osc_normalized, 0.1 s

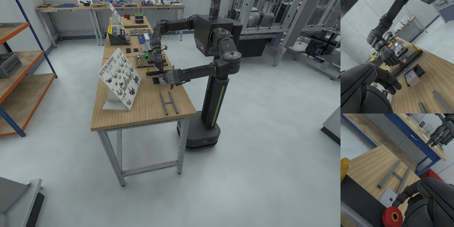R 444 48 1012, -2 1 -100, 0 100 1, 19, tips 7 18 105, 17 62 105, 5 37 60, -8 35 53, -18 34 47. L 445 355 1070, 0 -34 -94, -1 94 -34, 52, tips 13 -7 105, 20 -71 106, 6 -72 105, -9 -34 55, -18 -33 50. Base. Camera 655 1177 1595, -19 -71 -67, -97 23 2

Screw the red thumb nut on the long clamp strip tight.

[0.000, 0.000, 0.000, 0.000, 0.000, 0.000, 0.45, 0.000, 0.000, 0.000, 0.000, 0.000, 0.000, 0.000, 0.000, 0.000, 0.000, 0.000, 0.000, 0.000, -0.003, 0.007, 0.000, 0.000, 0.000, 0.000, 0.000, 0.000, -0.29, 0.000, 0.000, 0.000, 0.000, 0.000, 0.000, 0.000, 0.000, 0.000, 0.000, 0.000, 0.000, 0.000, 0.000, 0.000, 0.000, 0.000, 0.000]
